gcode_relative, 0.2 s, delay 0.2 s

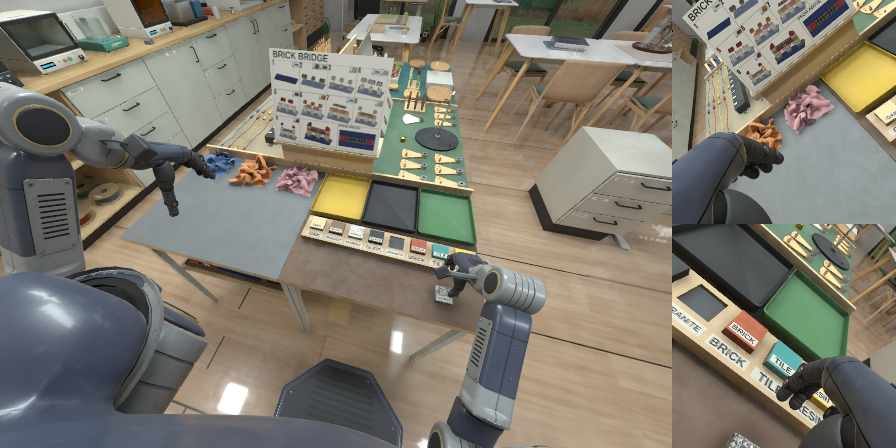R 446 -215 71, 1 0 -100, 100 1 1, 67, tips 15 6 124, 24 87 125, 7 88 126, -10 40 66, -21 39 60. L 367 410 318, 0 0 -100, -100 0 0, 96, tips 15 12 123, 21 -106 124, 4 -106 125, -13 -107 122, -28 -104 102. Base. Head 15 51. Camera 105 21 649, 60 16 -78, 26 -97 0

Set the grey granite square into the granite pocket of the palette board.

T1 G91 G1 X-0.6 Y0.0 Z-7.7 A0.0 B0.0 C0.0 S67.1
